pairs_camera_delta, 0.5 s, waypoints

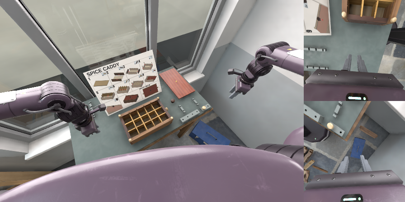R 488 -44 686, 0 53 85, 39 -78 49, 36. L -280 143 571, 0 52 85, 48 75 -46, 17. Base. Camera 711, 0 -53 -85

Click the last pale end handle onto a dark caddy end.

R: position x=-3 y=+0 z=-3 rotation rx=-0.1 ry=-0.1 rz=-0.1 | L: position x=-3 y=+1 z=+0 | base forward=+30 left=-36 turn_left=+0.3
